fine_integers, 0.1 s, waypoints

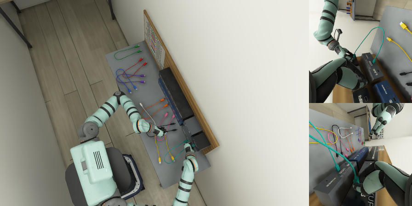R 607 -87 1092, 60 6 -80, -4 100 4, 3, tips 14 29 104, 14 51 105, 6 38 53. L 490 83 1109, 66 26 -71, -37 93 0, 0, tips 13 -32 104, 14 -47 106, 5 -37 63. Base. Camera 255 -216 2576, 16 31 -94, 91 -41 2
60675,-8698,109189,-388,25013,636,253,1429,2926,10354,1370,5110,10495,592,3767,5280,48962,8252,110938,-4444,23193,1797,0,1274,-3185,10443,1388,-4653,10555,533,-3653,6270,0,0,0

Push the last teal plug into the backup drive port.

61827,-8670,109024,-377,25003,614,0,1607,5897,8864,1950,2104,8893,582,3778,5289,49051,8269,110897,-4294,23235,1694,0,1286,-3150,10453,1386,-4673,10560,534,-3655,6284,19,-62,0
